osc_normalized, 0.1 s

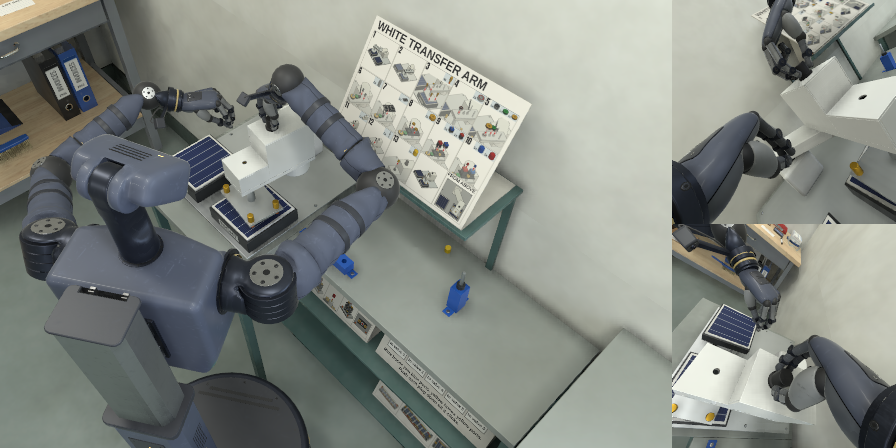R 596 -64 1070, 1 1 -100, 76 65 1, 23, tips 15 27 124, 24 64 125, 5 66 126, -10 43 56, -22 42 51. L 653 83 987, 20 -48 -85, -31 79 -52, 0, tips 11 -40 124, 23 -48 125, 6 -51 125, -10 -41 61, -22 -40 55. Base. Camera -496 -497 2101, 61 15 -78, 22 -98 -2

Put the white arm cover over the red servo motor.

[-0.001, 0.000, 0.044, 0.000, 0.000, 0.000, 0.41, 0.000, -0.010, 0.000, -0.001, 0.011, 0.000, 0.000, 0.012, 0.001, 0.000, 0.000, 0.000, 0.000, 0.000, 0.000, 0.000, 0.000, 0.000, 0.000, 0.000, 0.000, 1.00, 0.000, 0.000, 0.000, 0.000, 0.000, 0.000, 0.000, 0.000, 0.000, 0.000, 0.000, 0.000, 0.000, 0.000, 0.000, 0.000, 0.000, 0.000]
